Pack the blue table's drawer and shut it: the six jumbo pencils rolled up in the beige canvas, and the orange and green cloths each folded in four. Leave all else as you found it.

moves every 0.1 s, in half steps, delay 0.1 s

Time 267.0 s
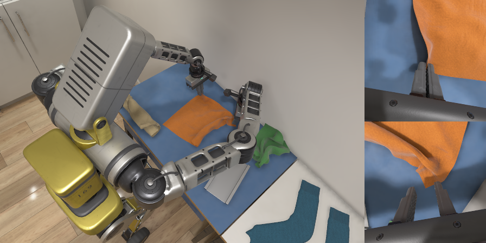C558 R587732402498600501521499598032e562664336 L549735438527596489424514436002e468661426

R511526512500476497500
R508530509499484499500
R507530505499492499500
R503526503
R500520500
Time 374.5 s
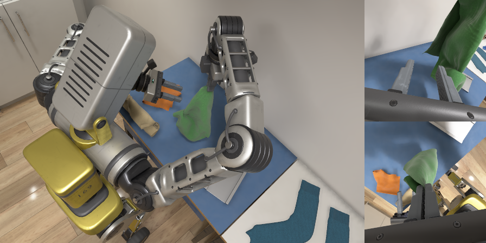C558 R538645373501600500513500401002e543602302 L520678391595531495495500400039e420670447

hold
hold
hold
hold
hold
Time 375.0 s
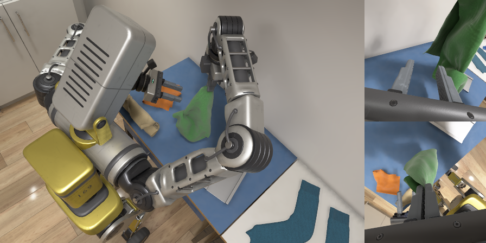C558 R538645373500600500513500401002e543602302 L520678391595531495495500400039e420670447

hold
hold
hold
hold
hold
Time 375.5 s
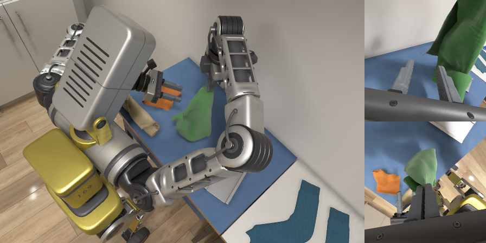C558 R538645373500600500513500401002e543602302 L520678391595531495495500400039e420670447

hold
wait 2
L506502500499504499500
L514504501499512496500
L523506501499522496500
L525508501497530494496e477490502
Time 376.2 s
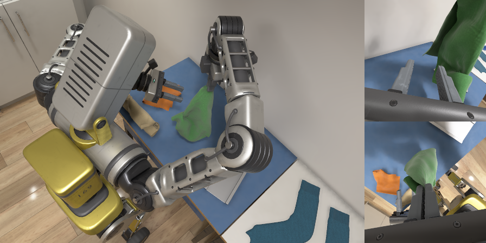C558 R538645373500600500513500401002e543602302 L521678391595529491491500400039e419671447

L528508501498532491500e486484502
L528508501498532491497e499478501
L528510501498532491500e510462502
L527508503498532491500
L527506500496530493500
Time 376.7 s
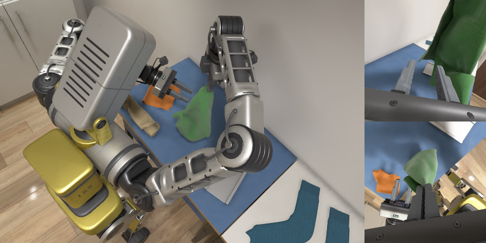C558 R538645373501600500513500401002e543602302 L530681391589522460460500409034e419661448

L527504497496524493500
L527506491499514496497
L528508486500506500497
L528506483
L528506483
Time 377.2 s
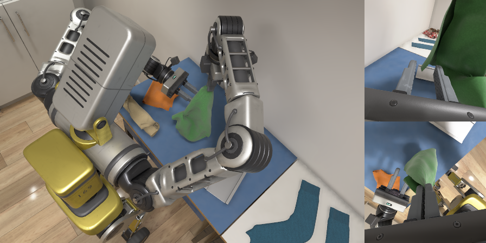C558 R538645373501600500513500401002e543602302 L538683389583518447446500416031e429655446

L520504487
L513502491
hold
L501502499
hold
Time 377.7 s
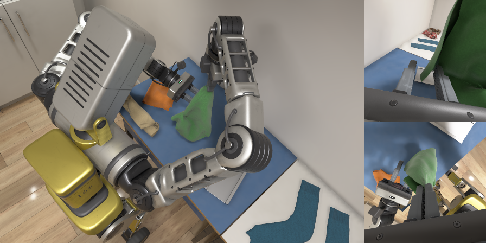C558 R538645373501600500513500401002e543602302 L542684387583518447446500416031e433657446

hold
hold
hold
hold
hold
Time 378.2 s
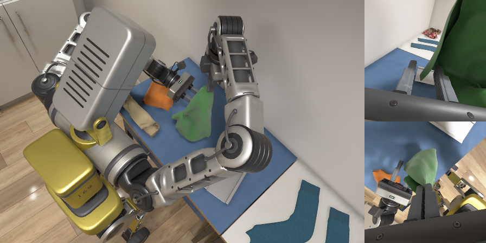C558 R538645373500600500513500401002e543602302 L542684387583518447446500416031e433657446

L500500500500500500493
hold
hold
hold
L500500500500500500492
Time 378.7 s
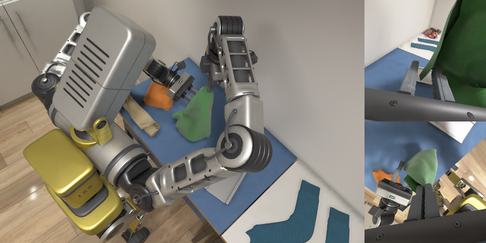C558 R538645373500600500513500401002e543602302 L542684387583518447446500416024e433657446

hold
L500500500500500500493
hold
L500500500500500500495
hold
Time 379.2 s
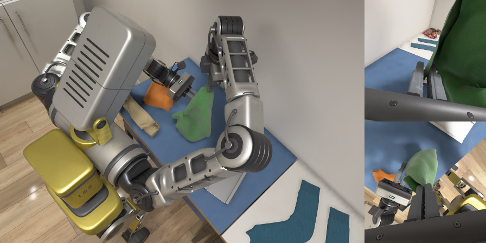C558 R538645373500600500513500401002e543602302 L542684387583518447446500416002e433657446

hold
hold
hold
hold
hold
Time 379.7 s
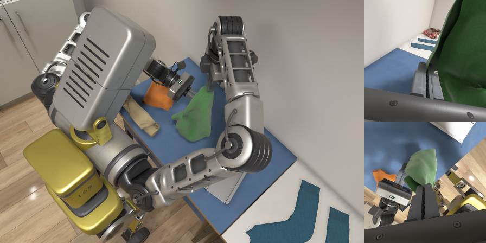C558 R538645373500600500513500401002e543602302 L542684387583518447446500416002e433657446

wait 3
R504500496500496500500 L490484504504488507500
R507500493500490500500 L478470506509478516500
R508500490501488501500 L471466507510474520500
R509500492500488500500 L473464509510476520500
R510500493500490500500 L473460511509482522500
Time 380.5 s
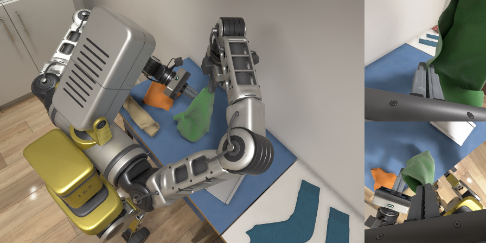C558 R540645372500600500520500402002e544603301 L537678388587531462460500408002e427651446

R507500493500490500500 L471458513510488523500
R506500492500490500500 L474458513512494525500
R506500495500492500500 L477458513509500524500e481422474
R506500495500492500500 L478456515509504524500e485462487
R507500493500490500500 L474450516510506529500e492478491
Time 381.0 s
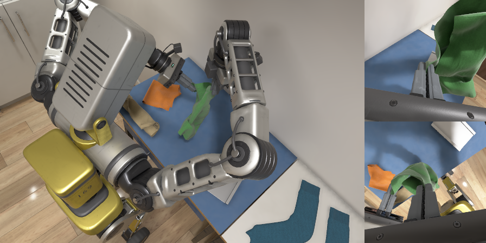C558 R542645370500600500529500404002e546604299 L530666392580553472467501406002e422630441

R509500492500488500500 L468444516510506532500
R509500492500488500500 L467442514510506532500
R509500492500488500516 L474452513510504526500
R509500492500484500500 L487472506506504516500
R510502491501480501526 L494490503504504507500
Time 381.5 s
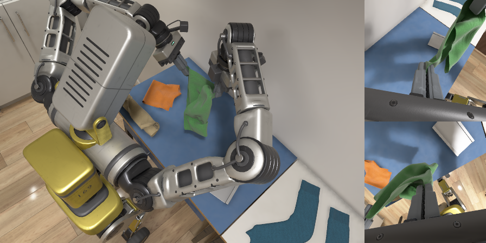C558 R544645368500600500540500408017e548606297 L522652396562574474462500408002e423624437

R513506491504476502500 L497496503501504504500
R515508489510472502500 L499494501501504504500
R513510491515470505500 L499494501503504503500
R513514491520470507500 L497494503503506503500
R512514489520470507500 L497494503503506503500
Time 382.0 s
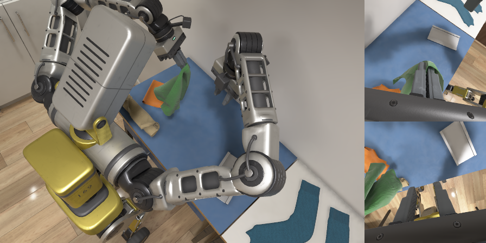C558 R548647365496599509562510422031e554613289 L521650396558577473457501410002e424624437

R513514491518470505500 L497494503503504503500
R513514491518470505500 L497492503503504503500
R512514489518470508503e514534465 L497492503501506504500
R512514489518470508500 L499494501503506506500
R510512491518470505500 L499496501504504504500
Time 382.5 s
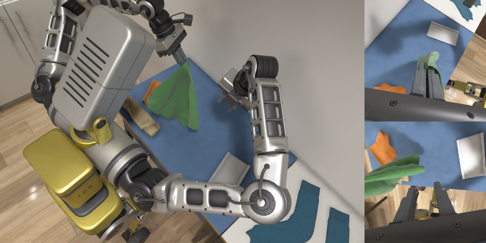C558 R551651362485596524580526446034e559623280 L520648397554580472453501412002e426623436

R510512491518472505500 L496494501503504503500
R510514491518472505500 L496494504501506504500
R509516492520470507500 L497492503501506504500
R507516493518470508500 L499494501503506503500
R505516493517470506500 L499494501503506503500
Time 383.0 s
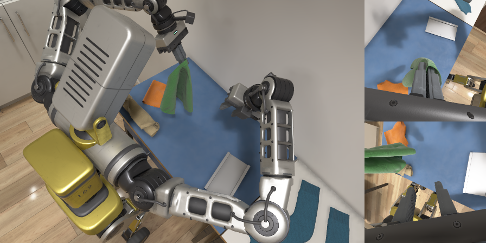C558 R554655360471589535590538477034e562634273 L520647398549582471448501414002e427622436

R505516493518470505500 L496494501503504503500
R505518493520472507500 L497494503503504503500
R506524495522474504500 L497492503503506506500
R507534496525478501500 L497494503503506506500
R506540500530482500500 L497494503503506503500
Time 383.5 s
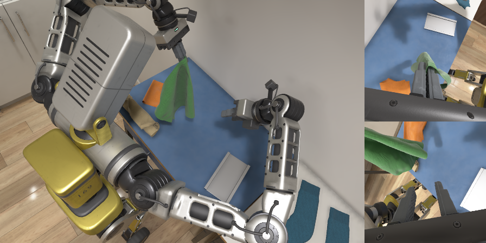C558 R555661358457580542590543510034e564643268 L519645398545585471444501417002e429622435

R503544503531482499500 L496494501503506503500
R500546506531482499500 L497492503503504503500
R498548507531482499500 L497494503501504504500
R497548508531482499500 L497494503501506504500
R495548510531482499500 L497494503503506503500
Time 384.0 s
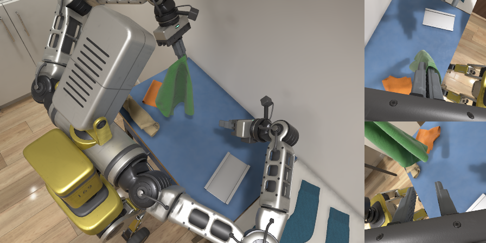C558 R556673359449566556586535537034e562653261 L518643399540587471440501420002e431621434

R494550508531482499500 L497494503503506503500
R495550507531484499500 L497492503504506504500
R495548507531484499500 L497492503503504506500
R495548507531482499500 L496494501501504504500
R495548507531482499500 L496494501503506503500
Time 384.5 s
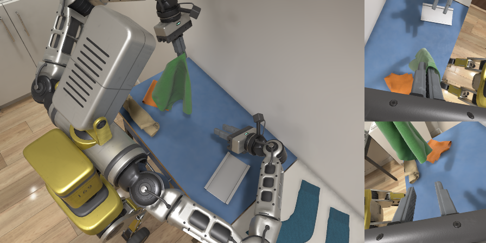C558 R554687361440548564578520559034e561658260 L517641400535589471436500423002e433620433

R495548507531482499500e508504517 L497494503503506503500
R496546504528484498500e512502522 L497494503503504503500
R498536504524488497500 L497496503503504503500
R497526503517490498500 L499496501
R499512501
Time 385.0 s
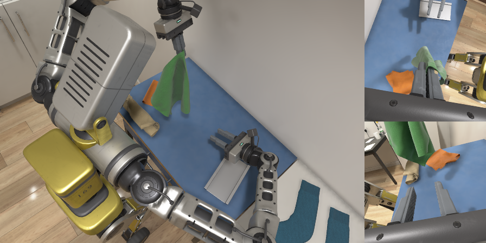C558 R553699363431532565569502573034e564660264 L516640400532591472433500426002e434619432

R500504500
R500500500500500500500 L500500500
hold
hold
hold
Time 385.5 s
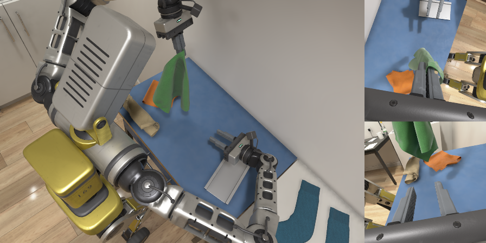C558 R553700363430531564568500574034e564660265 L516640400532591472433501426002e434619432

hold
hold
hold
hold
hold
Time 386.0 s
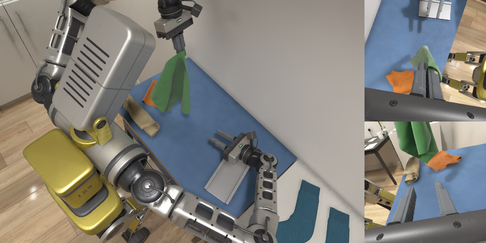C558 R553700363430531564568500574034e564660265 L516640400532591472433501426002e434619432

hold
hold
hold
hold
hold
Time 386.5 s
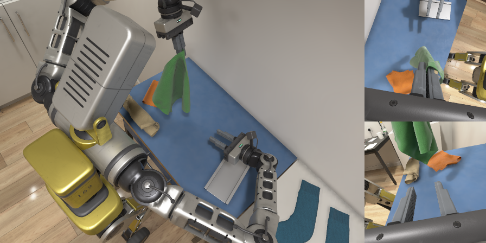C558 R553700363430531564568500574034e564660265 L516640400532591472433501426002e434619432

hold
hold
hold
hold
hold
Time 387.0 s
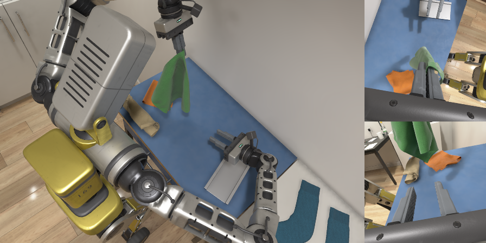C558 R553700363430531564568500574034e564660265 L516640400532591472433501426002e434619432

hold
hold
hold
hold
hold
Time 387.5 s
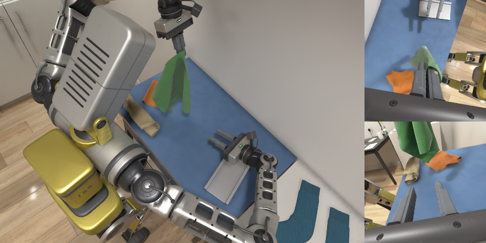C558 R553700363430531564568500574034e564660265 L516640400532591472433501426002e434619432

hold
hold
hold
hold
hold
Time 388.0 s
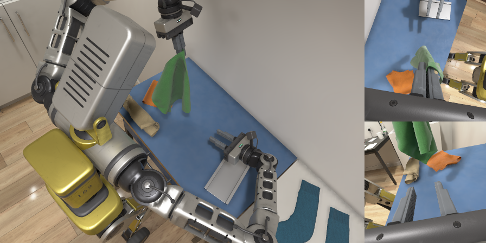C558 R553700363430531564568500574034e564660265 L516640400532591472433501426002e434619432

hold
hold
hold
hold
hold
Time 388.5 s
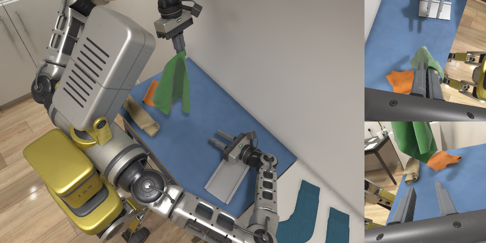C558 R553700363430531564568500574034e564660265 L516640400532591472433501426002e434619432

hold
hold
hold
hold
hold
